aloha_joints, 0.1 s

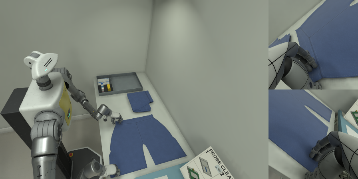R joints -2 67 -66 125 -21 -53 90, 352 -305 16, 2 0 -100, 100 4 2, 35, tips 14 25 134, 25 76 135, 6 76 135, -12 77 131. L joints 5 27 -54 115 -14 -76 63, 457 124 18, 1 0 -100, -100 0 -1, 36, tips 14 -25 134, 25 -76 135, 6 -77 135, -11 -77 131. Torso joints 851. Base. Camera 344 -708 1159, 23 73 -65, 97 -25 6
[0.082, 0.474, -0.945, 2.003, -0.240, -1.320, 1.092, 0.35, 0.014, -0.025, 0.134, 0.025, -0.076, 0.135, 0.006, -0.077, 0.135, -0.011, -0.077, 0.131, -0.038, 1.165, -1.144, 2.176, -0.371, -0.925, 1.577, 0.34, 0.014, 0.025, 0.134, 0.025, 0.076, 0.135, 0.006, 0.076, 0.135, -0.012, 0.077, 0.131, 0.851, 0.000, 0.000, 0.000]

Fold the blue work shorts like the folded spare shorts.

[0.081, 0.471, -0.944, 1.987, -0.242, -1.305, 1.095, 0.35, 0.014, -0.024, 0.134, 0.025, -0.077, 0.135, 0.006, -0.077, 0.135, -0.011, -0.077, 0.131, -0.035, 1.155, -1.145, 2.159, -0.367, -0.917, 1.576, 0.35, 0.015, 0.025, 0.134, 0.025, 0.077, 0.136, 0.006, 0.077, 0.135, -0.012, 0.077, 0.131, 0.851, 0.000, 0.000, 0.000]
